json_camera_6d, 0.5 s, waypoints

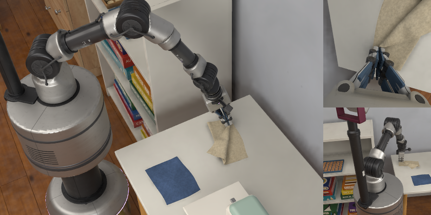R 239 42 2008, 36 58 74, -89 46 7, 2. Camera 2281, -9 -68 -73
{"arm": {"position": [0.239, 0.042, 2.008], "rotation": [0.298, 0.676, -0.675, -0.886, 0.459, 0.068], "gripper": 0.002}}

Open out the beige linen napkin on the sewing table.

{"arm": {"position": [0.246, 0.039, 2.007], "rotation": [0.298, 0.675, -0.675, -0.886, 0.459, 0.068], "gripper": 0.020}}
